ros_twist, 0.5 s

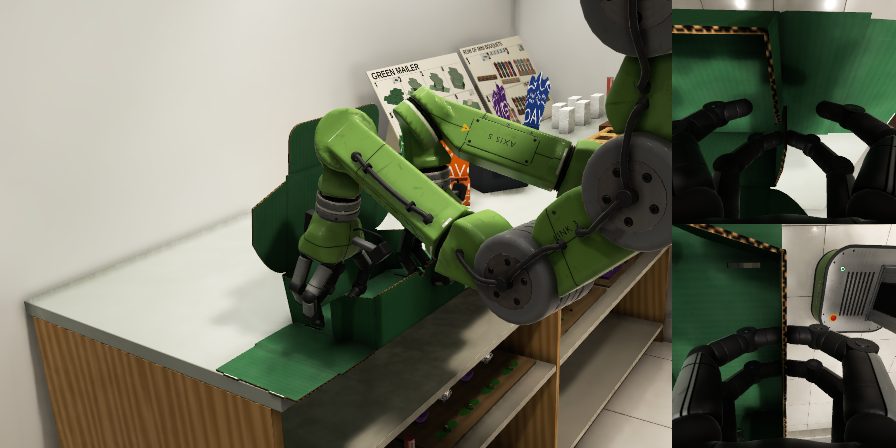R 473 -47 844, -7 -1 -100, -100 -4 7, 0, tips 18 -7 130, 18 7 131, -18 6 131, -18 -8 131. L 553 128 851, 23 0 -97, -1 100 0, 56, tips 18 36 136, 18 -36 135, -18 -6 139, -18 8 140. Base. Camera -118 853 1297, 63 -71 -31, -76 -64 -7

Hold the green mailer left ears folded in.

right_twist: {linear: {x: 0.000, y: 0.000, z: 0.000}, angular: {x: 0.00, y: -0.01, z: 0.00}}
right_gripper: {position: 0.000}
right_thumb: {thumb_x: 0.000, thumb_y: 0.000, thumb_z: 0.000}
right_index: {index_x: 0.000, index_y: 0.000, index_z: 0.000}
right_middle: {middle_x: 0.000, middle_y: 0.000, middle_z: 0.000}
right_ring: {ring_x: 0.000, ring_y: 0.000, ring_z: 0.000}
left_twist: {linear: {x: -0.013, y: -0.008, z: -0.014}, angular: {x: 0.00, y: 0.00, z: 0.00}}
left_gripper: {position: 0.056}
left_thumb: {thumb_x: 0.000, thumb_y: 0.000, thumb_z: 0.000}
left_index: {index_x: 0.000, index_y: 0.000, index_z: 0.000}
left_middle: {middle_x: 0.000, middle_y: 0.000, middle_z: 0.000}
left_ring: {ring_x: 0.000, ring_y: 0.000, ring_z: 0.000}
cmd_vel: {linear: {x: 0.000, y: 0.000}, angular: {z: 0.000}}
